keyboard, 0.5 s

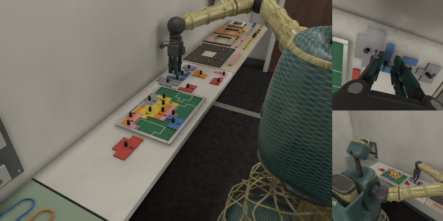R 50 603 1258, 0 100 0, 48 0 88, 28. Camera 657, 0 57 82, 100 -1 0

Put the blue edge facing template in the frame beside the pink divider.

> a1 f10 s1
